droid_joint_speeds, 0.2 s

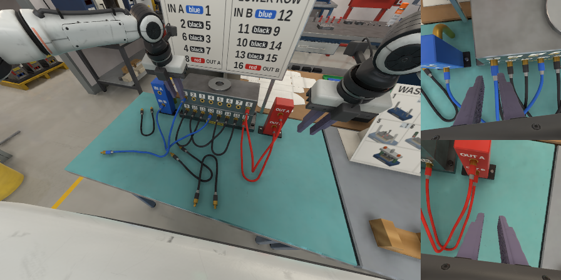R joints 89 51 -75 114 79 -97 66, 484 -228 1048, 29 -3 -96, -11 -99 0, 25. L joints 105 38 -105 82 91 -72 40, 616 231 1027, 31 -2 -95, -6 -100 0, 25. Torso joints 403. Base. Head 10 52. Camera 144 13 1365, 61 11 -79, 17 -98 0

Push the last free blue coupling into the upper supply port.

[0.01, 0.00, 0.01, -0.01, 0.01, -0.01, -0.01, 0.81, 0.20, 0.37, -0.04, 0.49, -0.13, -0.20, 0.63, 0.81, -0.008, 0.000, 0.000, 0.00, 0.00, 0.00]
